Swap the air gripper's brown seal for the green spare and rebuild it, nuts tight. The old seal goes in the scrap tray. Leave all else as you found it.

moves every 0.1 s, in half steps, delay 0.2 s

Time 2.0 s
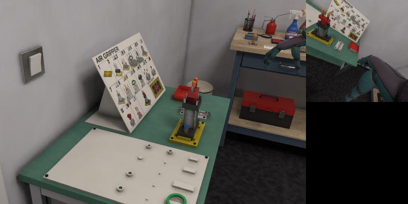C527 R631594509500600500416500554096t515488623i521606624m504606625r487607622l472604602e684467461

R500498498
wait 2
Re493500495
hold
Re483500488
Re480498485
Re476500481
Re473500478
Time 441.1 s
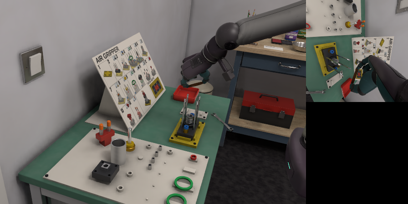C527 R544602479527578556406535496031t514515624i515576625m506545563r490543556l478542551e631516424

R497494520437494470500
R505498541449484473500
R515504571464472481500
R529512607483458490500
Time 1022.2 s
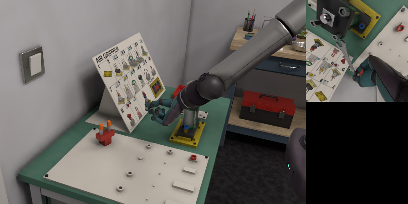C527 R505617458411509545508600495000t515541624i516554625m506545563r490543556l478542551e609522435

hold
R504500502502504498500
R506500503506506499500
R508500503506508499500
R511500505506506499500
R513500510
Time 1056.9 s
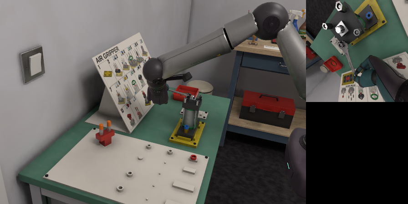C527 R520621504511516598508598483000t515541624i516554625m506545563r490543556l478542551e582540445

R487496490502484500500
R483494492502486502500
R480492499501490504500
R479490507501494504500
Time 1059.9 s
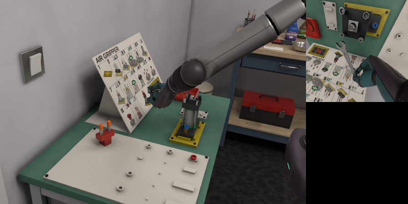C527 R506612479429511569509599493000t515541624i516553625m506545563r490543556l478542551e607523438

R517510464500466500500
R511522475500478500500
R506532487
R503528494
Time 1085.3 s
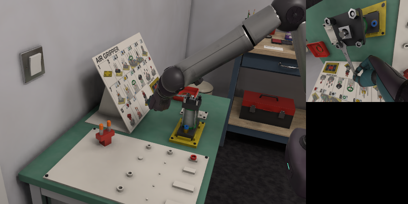C527 R512620493469513594509599490000t515542624i517554625m506546562r490543556l478542551e591532438

R508498513500506498500t503511497
hold
hold
hold
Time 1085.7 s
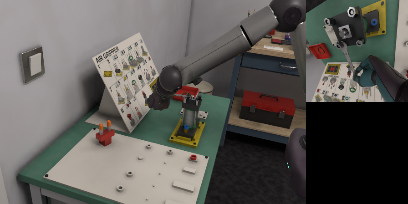C527 R512620494472513595510599489000t515542624i517554625m506546562r490543556l478542551e590532438

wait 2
R506498501500494500500
R503498494500488500500
R502498488500484500500
R500498484500484500500
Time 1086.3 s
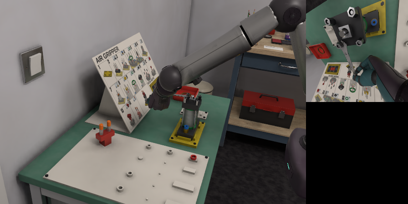C527 R512620494470513594510599490000t516542624i517554625m506546562r490543556l478542551e591532438

R502500486500488500500
hold
hold
hold
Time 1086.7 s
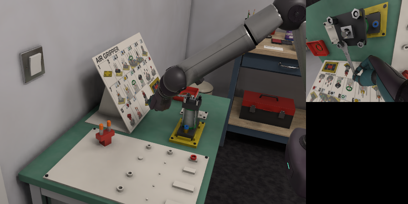C527 R511620492463513592511599491000t516542625i518554625m506546562r490543556l478542551e592531437

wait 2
R496496498
R490494497500498502500
R484492498499498504500
R482490500t502509496i501489495
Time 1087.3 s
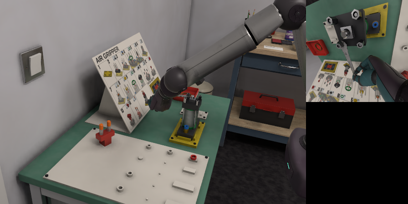C527 R511620491463513592511599491000t517542625i518554625m506546562r490543556l478542551e592531437

R486492502499500504500
hold
Rt501509497i501489496
hold
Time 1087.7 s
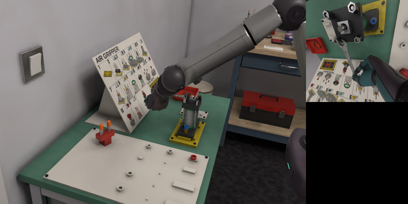C527 R508619491462512592509599491000t517541624i517554625m506546562r490543556l478542551e591531437

hold
hold
Rt501511496i501488496
hold
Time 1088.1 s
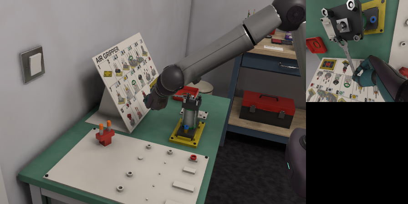C527 R508619491462512592508599491000t517541624i517554625m506546562r490543556l478542551e591531437

hold
Ri502488495
hold
hold
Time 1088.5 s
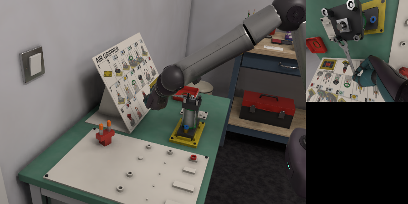C527 R508619491462512592508599491000t516541624i516554625m506546562r490543556l478542551e591531437

hold
R500482502501500506500
R498466500501498510500
R499458494501492510500
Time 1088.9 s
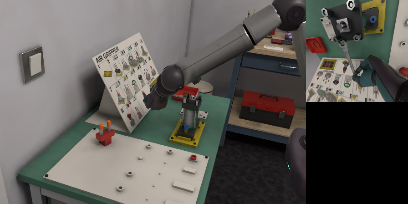C527 R508619491462512592508599491000t516541624i516553625m506546562r490543556l478542551e591531437

R500462482503484506500
R503472464506468499500
R505482446507452491500
R513490433510438487500t500512496
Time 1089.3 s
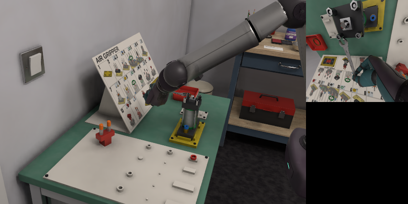C527 R507613490457509590504600492000t517541624i516553625m506546562r490543556l478542551e596528436

R521496428510430483500
R532500425512426483500
R541502429512424483500
R553506436512422485500
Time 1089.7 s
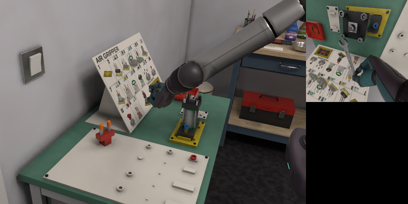C527 R508612478430509571512599500000t516541624i516554625m506546562r490543556l478542551e606522435

R560508441510422485500
R567508448510422485500
R571508453510426485500
R563506466509440489500
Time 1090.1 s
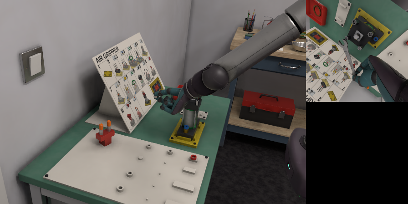C527 R514613467408512537518597513000t516541624i516554625m506546562r490543556l478542551e620518434

R549506476507456493500
R536506485505468495500e536496515
R530504490502474496500e531498526
R527502493502478496500t499511496e530498530
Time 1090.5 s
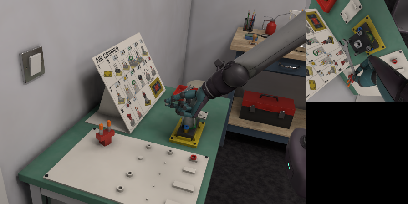C527 R523614460402517507518595524000t516541624i516554625m506546562r490543556l478542551e629516434

R529500492502478496500e531498526
R529500492504476497500e531498522
R537500493504470497500e535498511
R545500492505462495500e535498492
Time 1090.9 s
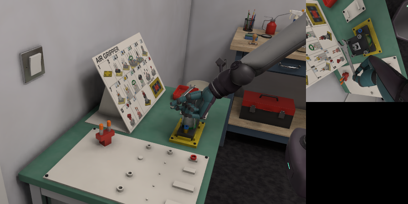C527 R527614458402519494517595527000t516541624i516554625m506546562r490543556l478542551e634516439

R554500491505456495500
R566500492505446495500
R577502494505436493500
R587500499503428492500
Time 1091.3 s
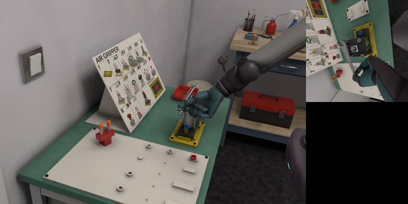C527 R534615455406522475513594533000t516541624i516554625m506546562r490543556l478542551e639515436

R594500504503424490500
R595500512501422490500
R594502520499422490500
R589500528498422488500
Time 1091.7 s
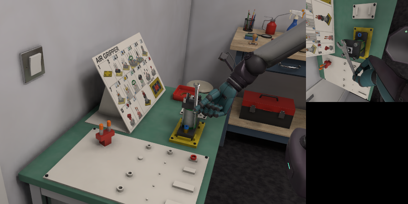C527 R548615453423527442504592538000t516541624i516554625m506546562r490543556l478542551e641515434

R584498535496420487500
R579496540494420487500
R573498548492420485500
R566498553492422485500
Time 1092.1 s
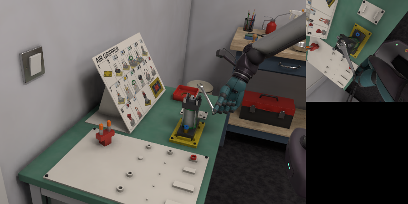C527 R563615456456530415493593536000t516541624i516554625m506546562r490543556l478542551e639516446

R559498558492422485500
R551498561492422485500e472544609
R542496564490422483500
R534496567490422481500
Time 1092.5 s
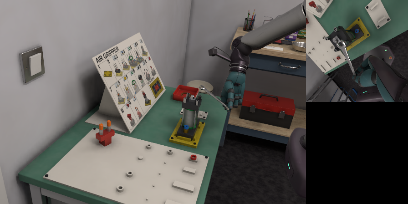C527 R575614463498527404486595527000t516541624i516554625m506546562r490543556l478542551e636521462

R525496570491424479500
R515496569491424477500
R507498568493426479500
R501502559492434481500
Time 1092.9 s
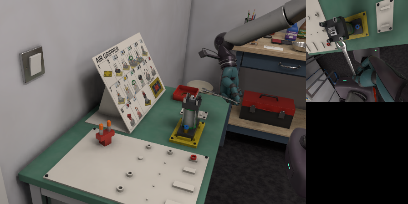C527 R583613474540520411487598516000t516541624i516554625m506546562r490543556l478542551e629530477

R496508546494446485500
R496520530497464490500
R498532516499480494500
R501532506
